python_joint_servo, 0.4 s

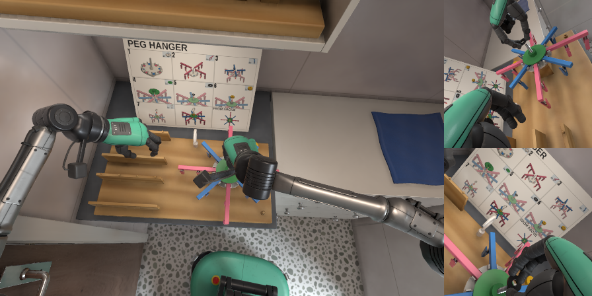R joints 104 -4 -98 81 -113 69 -108, 467 198 180, -2 -1 -100, 94 35 -2, 13, tips 15 33 124, 24 62 126, 6 60 125, -10 43 56, -22 42 51. L joints 109 85 -104 86 124 -75 -64, 441 437 187, -2 1 -100, -48 88 1, 35, tips 15 -22 124, 24 -72 125, 6 -72 125, -10 -40 66, -21 -39 59. Torso joints 322. Base. Camera 256 215 747, 40 2 -92, 18 -98 6
right.servo_j([1.807, -0.067, -1.718, 1.418, -1.964, 1.198, -1.883])
right.gripper.move(0.013)
right.move_thumb(0.015, 0.033, 0.124)
right.move_index(0.024, 0.062, 0.126)
right.move_middle(0.006, 0.060, 0.125)
right.move_ring(-0.010, 0.043, 0.056)
right.move_little(-0.022, 0.042, 0.051)
left.servo_j([1.904, 1.484, -1.819, 1.502, 2.159, -1.315, -1.120])
left.gripper.move(0.035)
left.move_thumb(0.015, -0.022, 0.124)
left.move_index(0.024, -0.072, 0.125)
left.move_middle(0.006, -0.072, 0.125)
left.move_ring(-0.010, -0.040, 0.066)
left.move_little(-0.021, -0.039, 0.059)
torso.move(0.322)
base.move(0.000, 0.000, 0.000)

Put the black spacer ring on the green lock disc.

right.servo_j([1.797, -0.057, -1.717, 1.433, -1.984, 1.190, -1.866])
right.gripper.move(0.000)
right.move_thumb(0.017, 0.045, 0.121)
right.move_index(0.023, 0.052, 0.123)
right.move_middle(0.005, 0.053, 0.122)
right.move_ring(-0.011, 0.043, 0.055)
left.servo_j([1.902, 1.483, -1.821, 1.501, 2.159, -1.312, -1.122])
left.move_little(-0.021, -0.039, 0.060)
